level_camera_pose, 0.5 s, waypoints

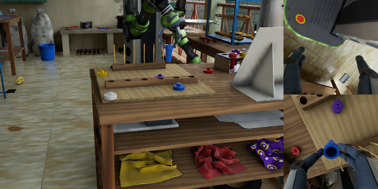R 135 237 1393, 0 99 -14, -100 1 7, 31, tips 0 -24 145, 12 24 146, -12 24 146. L 270 654 1980, -34 91 23, -76 -41 51, 126, tips 0 75 145, 12 -74 147, -12 -74 146. Base. Camera 1179, 0 33 94, 100 -1 0
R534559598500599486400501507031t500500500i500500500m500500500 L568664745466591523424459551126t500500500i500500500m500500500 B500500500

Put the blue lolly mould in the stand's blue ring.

R582547616510599488416502446017t500508498i500491498m500495499
